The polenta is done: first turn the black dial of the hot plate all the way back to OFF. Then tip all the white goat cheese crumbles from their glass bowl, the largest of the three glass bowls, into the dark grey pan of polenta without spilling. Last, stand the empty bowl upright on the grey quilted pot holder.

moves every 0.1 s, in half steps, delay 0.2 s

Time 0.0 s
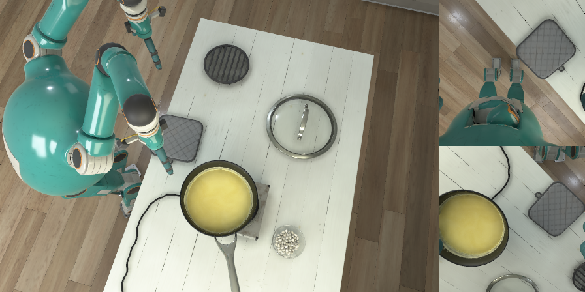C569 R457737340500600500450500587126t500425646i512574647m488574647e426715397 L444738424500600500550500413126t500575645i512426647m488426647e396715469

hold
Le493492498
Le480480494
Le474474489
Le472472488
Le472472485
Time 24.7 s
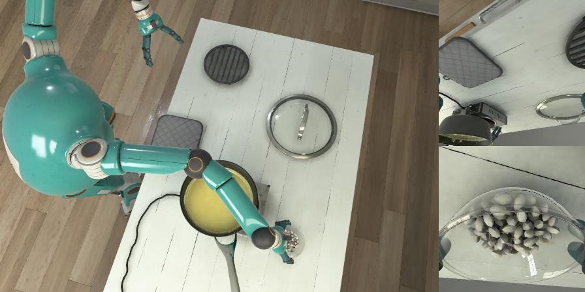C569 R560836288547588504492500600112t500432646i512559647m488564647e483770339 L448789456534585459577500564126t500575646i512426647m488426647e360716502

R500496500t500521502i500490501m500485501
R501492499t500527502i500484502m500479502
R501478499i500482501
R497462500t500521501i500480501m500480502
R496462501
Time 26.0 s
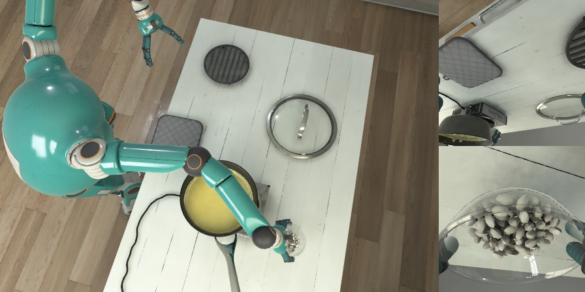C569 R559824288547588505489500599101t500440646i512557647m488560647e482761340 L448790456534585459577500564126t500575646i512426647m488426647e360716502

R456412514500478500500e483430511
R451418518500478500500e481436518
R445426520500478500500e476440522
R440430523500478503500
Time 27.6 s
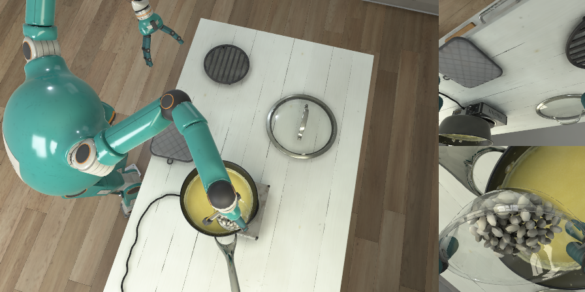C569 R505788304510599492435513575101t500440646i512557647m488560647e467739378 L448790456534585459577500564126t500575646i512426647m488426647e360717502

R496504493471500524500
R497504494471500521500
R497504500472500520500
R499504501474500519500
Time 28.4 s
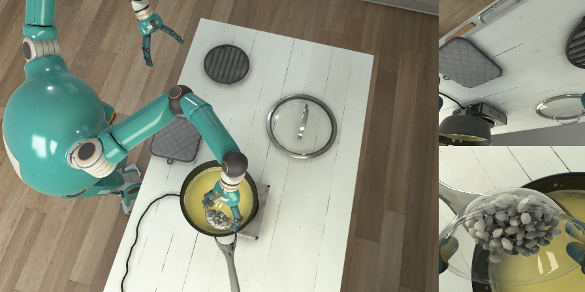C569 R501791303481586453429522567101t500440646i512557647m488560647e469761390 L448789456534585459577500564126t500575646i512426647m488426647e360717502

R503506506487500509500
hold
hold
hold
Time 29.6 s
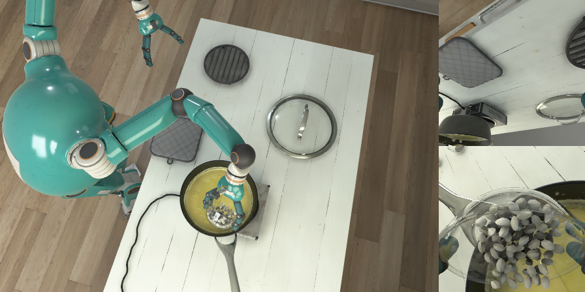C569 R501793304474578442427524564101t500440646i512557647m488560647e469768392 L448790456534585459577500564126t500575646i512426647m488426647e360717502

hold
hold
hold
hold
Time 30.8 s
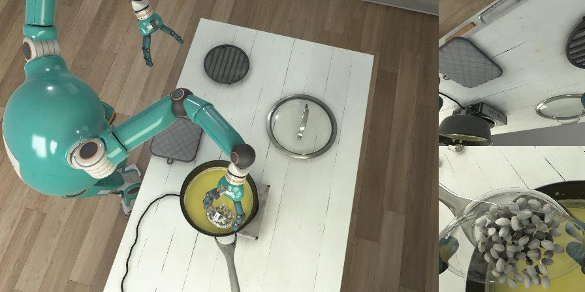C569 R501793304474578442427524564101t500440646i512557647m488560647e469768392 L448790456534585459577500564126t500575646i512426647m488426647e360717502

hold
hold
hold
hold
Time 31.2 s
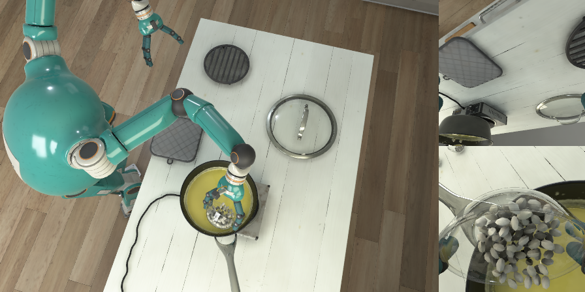C569 R501793304474578442427524564101t500440646i512557647m488560647e469768392 L448790456534585459577500564126t500575646i512426647m488426647e360717502

R505500512499500501500
R509502522
R505502517497500503500
R498500510497500503500e494500508
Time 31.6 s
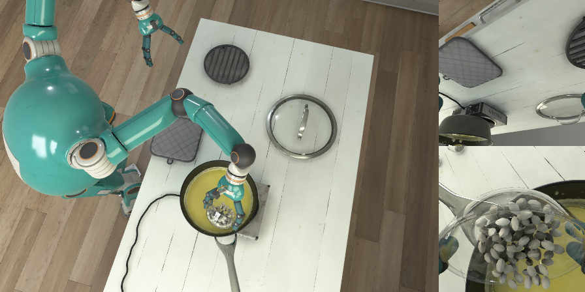C569 R502793306474577442427524564101t500440646i512557647m488560647e468769393 L448789456534585459577500564126t500575646i512426647m488426647e360717502

R506500521497500503500
R513500534
R501502521497500503500
R484500501
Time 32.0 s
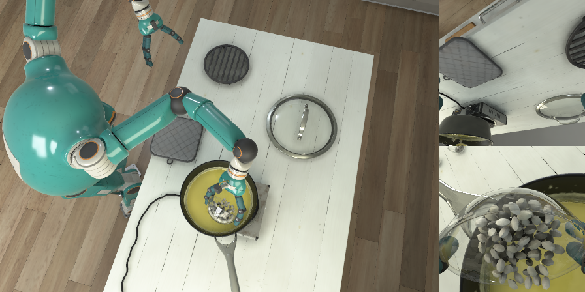C569 R503793310473575440427524564101t500440646i512557647m488560647e467770395 L448789456534585459577500564126t500575646i512426647m488426647e360717502

R494500514499500501500
R510498537497500500500
R500498524496500501500
R482500498497500503500
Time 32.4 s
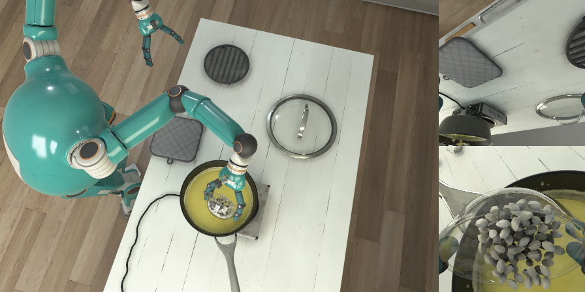C569 R502794314472574439426524563101t500440646i512557647m488560647e465771397 L448789456534585459577500564126t500575646i512426647m488426647e360717502

R491500511
R507500537499500501500
R496500522
R478500496497500503500
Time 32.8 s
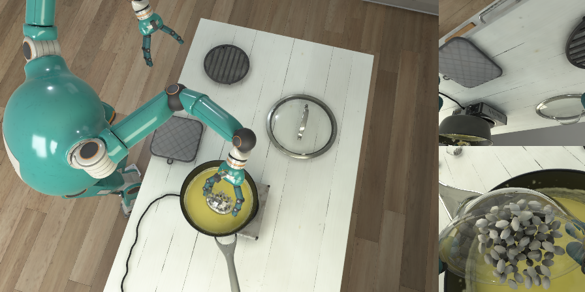C569 R501794318471573438426524563101t500440646i512557647m488560647e462773400 L448789456534585459577500564126t500575646i512426647m488426647e360717502

R483498508
R499498534499500501500
R489500521
R475502493497500503500
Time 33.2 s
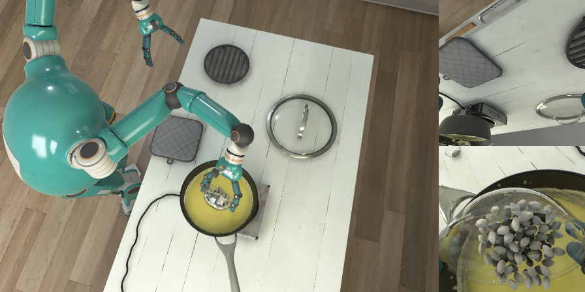C569 R499794321470572437426524562101t500440646i512557647m488560647e460774403 L448789456534585459577500564126t500575646i512426647m488426647e360717502

R484500504e488500511
R502498526
R490498512499500501500
R471502486497500503500
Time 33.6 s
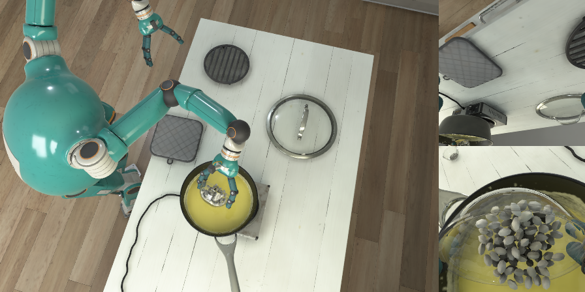C569 R496794323470570436425524562101t500440646i512557647m488560647e457775405 L448789456534585459577500564126t500575646i512426647m488426647e360717502

R479500498
R496496522499500501500
R488496508497502503500
R471498480
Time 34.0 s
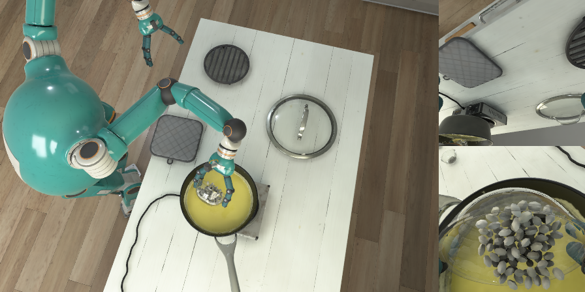C569 R493794324469569435425524562101t500440646i512557647m488560647e455776407 L448789456534585459577500564126t500575646i512426647m488426647e360717502

R481498491499500501500
R498498515
R489498502496500501500
R473500476
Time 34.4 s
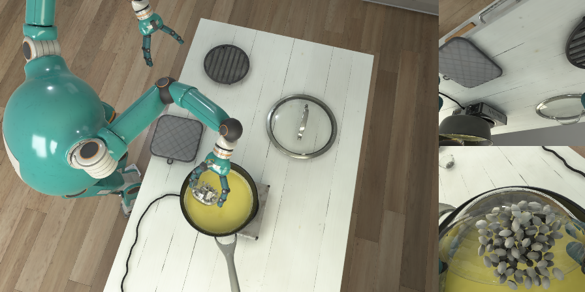C569 R489794324468568434425524562101t500440646i512557647m488560647e453777409 L448789456534585459577500564126t500575646i512426647m488426647e360717502

R481500488499500501500
R500500511499500501500
R490498498497500503500e493498504
R474496472
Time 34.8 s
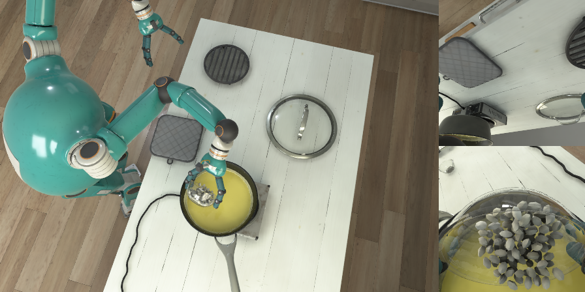C569 R486794322467566433425525561101t500440646i512557647m488560647e452779409 L448789456534585459577500564126t500575646i512426647m488426647e360717502

R485494484499500501500
R505498506
R498498491497500503500
R480500467
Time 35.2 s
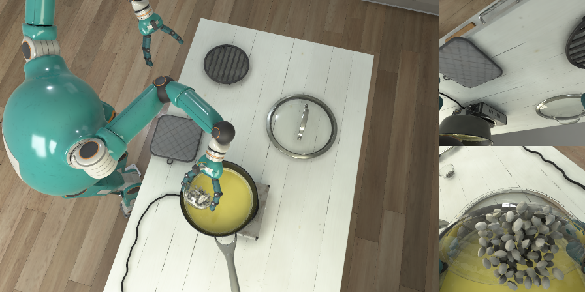C569 R483793320467565432425525561101t500440646i512557647m488560647e452778410 L448789456534585459577500564126t500575646i512426647m488426647e360716502

R489500480499500501500
R508498503
R500498489496500501500
R483500464
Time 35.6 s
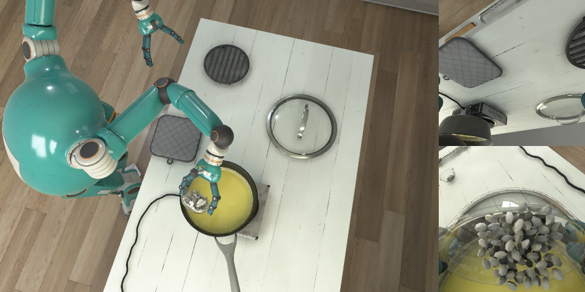C569 R482793316466564431424525560101t500440646i512557647m488560647e453779409 L448789456534585459577500564126t500575646i512426647m488426647e360716502

R494500479499500501500
R513500505499500501500
R506500489497500503500
R492500464
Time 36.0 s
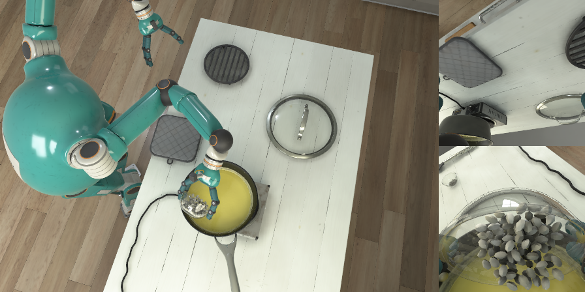C569 R481793313465562430424525560101t500440646i512557647m488560647e454780407 L448789456534585459577500564126t500575646i512426647m488426647e360716502

R504500478499500501500
R522500504
R513498491497500503500e510496493
R496496466
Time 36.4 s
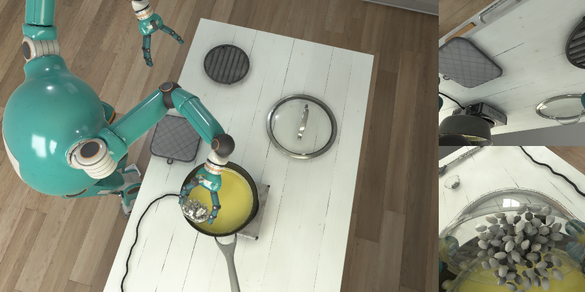C569 R483794309464561429424525560101t500440646i512557647m488560647e457781405 L448789456534585459577500564126t500575646i512426647m488426647e360716502

R508496482499500501500
R526494511497498500500
R517498498
R501502472499500501500
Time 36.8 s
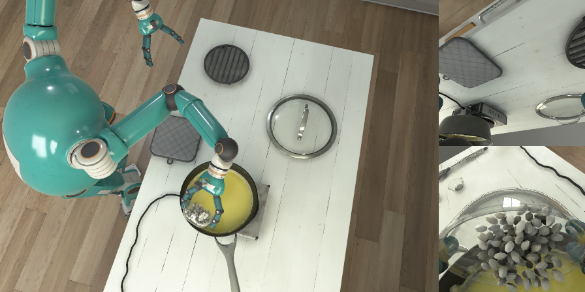C569 R485793306464559428423525559101t500440646i512557647m488560647e460780403 L448789456534585459577500564126t500575646i512426647m488426647e360717502

R513502485499500501500
R532500511
R521498502497500503500
R501496480
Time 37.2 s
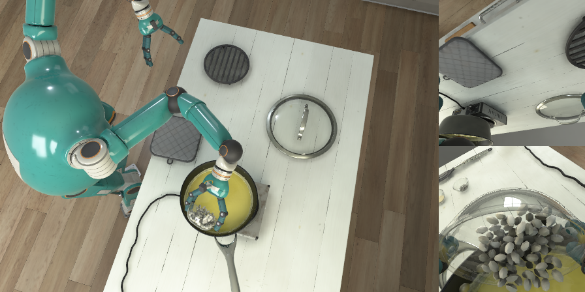C569 R489793304464558427423525558101t500440646i512557647m488560647e462781400 L448789456534585459577500564126t500575646i512426647m488426647e360717502

R513498493499500501500
R530500518497500500500
R521500505
R501498480499500501500
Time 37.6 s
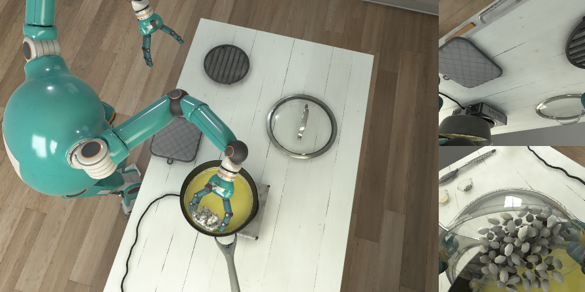C569 R492793304463556426423525558101t500440646i512557647m488560647e464782398 L448789456534585459577500564126t500575646i512426647m488426647e360717502

R512498495499500501500
R532500525499500501500
R524498514497500503500
R503498489
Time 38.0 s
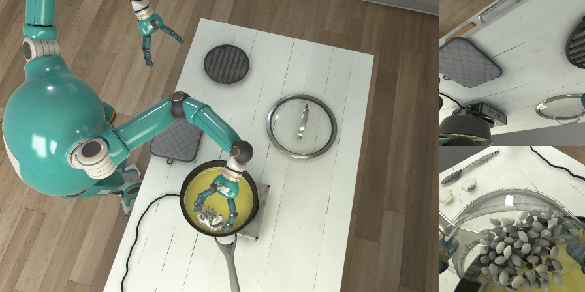C569 R496793304462555425423526558101t500440646i512557647m488560647e465782396 L448789456534585459577500564126t500575646i512426647m488426647e360717502

R509498498499500501500t500524501m500479501
R523496522
R523496525497498500500
R512498510497500500500
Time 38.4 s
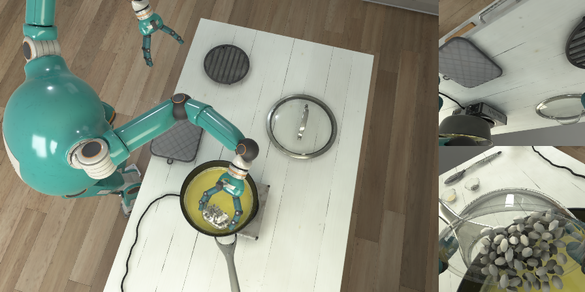C569 R499793305461553425422525558100t500441646i512557647m488560647e466783395 L448789456534585459577500564126t500575646i512426647m488426647e360717502

R506500500499500501500
hold
hold
R499498501
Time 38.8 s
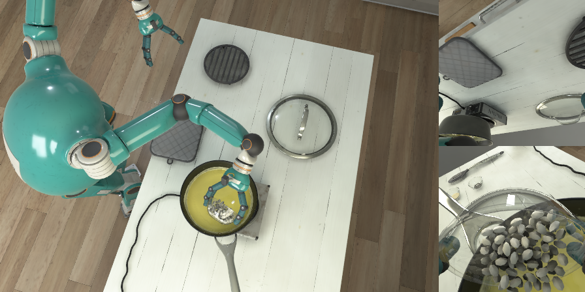C569 R502793307461552424422526557100t500442646i512558647m488560646e467783394 L448789456534585459577500564126t500575646i512426647m488426647e360717502

hold
hold
R508500512
R515500522499500501500
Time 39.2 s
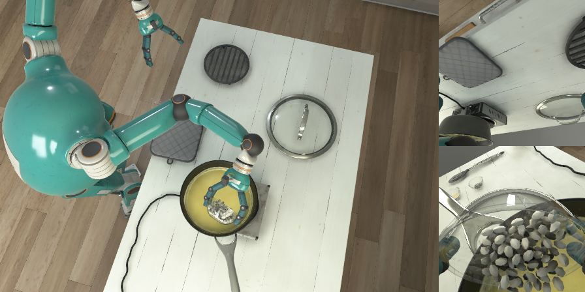C569 R502793307461552424422526557100t500442646i512558647m488560646e467783394 L448790456534585459577500564126t500575646i512426647m488426647e360717502

R509498516
R502498509499500501500
R512500525499500501500e497494503
R524500543499500501500e496492504
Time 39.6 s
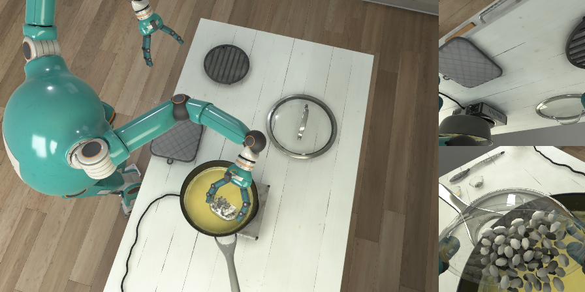C569 R504793310461551423422526557100t500442646i512558647m488560646e466783395 L448790457534585459577500564126t500575646i512426647m488426647e360717502

R507498526
R486498502499500501500
R495496518
R511496544499500501500
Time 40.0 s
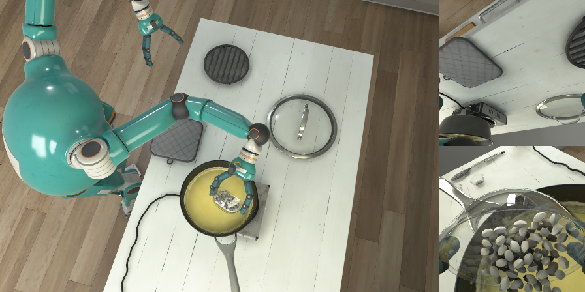C569 R505793315460550423422525557100t500442646i512558647m488560646e465783396 L448790457534585459577500564126t500575646i512426647m488426647e360716502

R499496531
R480496502499500501500
R487496512
R501498537499500501500
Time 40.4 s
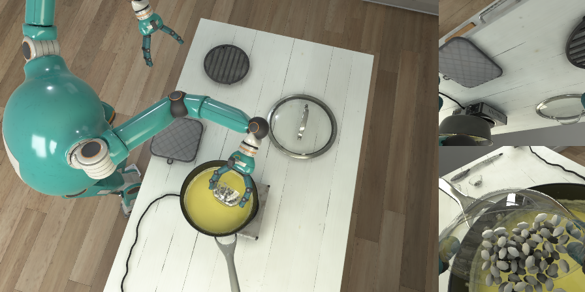C569 R505792321460549422421525556100t500442646i512558647m488560646e463783399 L448790457534585459577500564126t500575646i512426647m488426647e360716502

R491498522
R470500495499502501500
R480500508499502501500
R496498531
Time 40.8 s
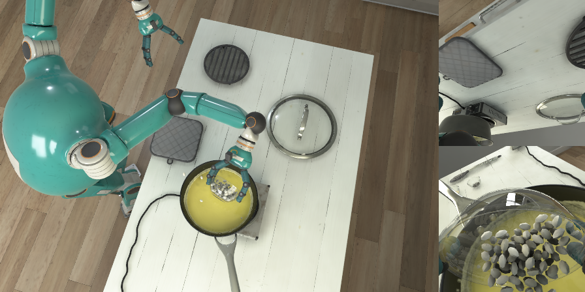C569 R502792324460548422421525556100t500442646i512558647m488560646e460784401 L448790457534585459577500564126t500575646i512426647m488426647e360716502

R487498515497500503500
R467500487
R476500500499500501500e482502516
R493500525
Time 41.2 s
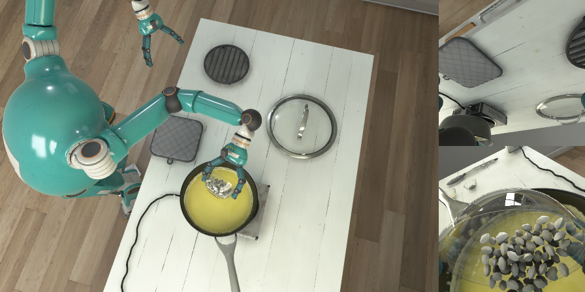C569 R498792327459546421421525556100t500442646i512558647m488560646e457786404 L448790457534585459577500564126t500575646i512426647m488426647e360716502

R483500511499500501500
R464500482
R473498492499500501500
R494498517
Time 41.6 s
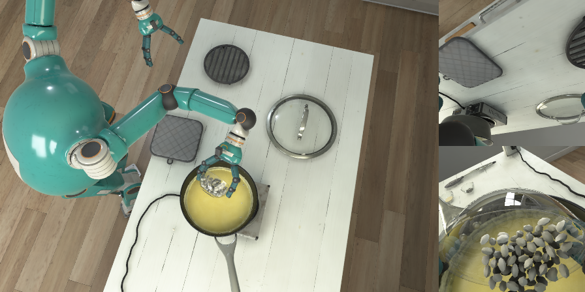C569 R494792327459545421421525556100t500442646i512558647m488560646e454787407 L448790457534585459577500564126t500575646i512426647m488426647e360717502

R487498501497500500500
R471500475496500501500
R479500486
R498500510
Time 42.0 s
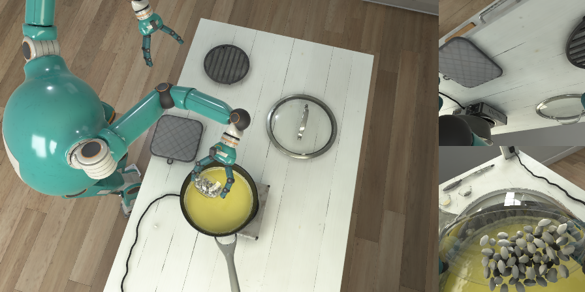C569 R489792326459544420421526555100t500442646i512558647m488560646e451789409 L448790457534585459577500564126t500575646i512426647m488426647e360717502

R489498494499500501500
R473498465
R485500478
R504500502499500501500
